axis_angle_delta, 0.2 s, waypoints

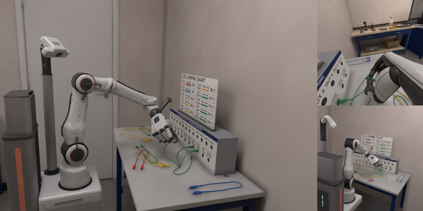R 590 -122 128, 56 -33 -76, -50 -87 0, 0, tips 25 53 154, 26 78 156, 9 64 88, -14 62 79, -31 60 72. Base. Camera 37 -1193 573, 37 91 -20, 93 -37 4

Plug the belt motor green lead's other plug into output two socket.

position: 2.6 1.1 1.0; rotation: -0.02 -0.14 0.99 9.6; gripper: 0.0; thumb: 0.3 1.9 -1.0; index: 0.4 -1.8 -1.1; middle: 0.0 0.0 0.0; ring: 0.0 -0.1 -0.1; little: 0.1 0.0 0.0
base: 0.0 -0.1 0.0
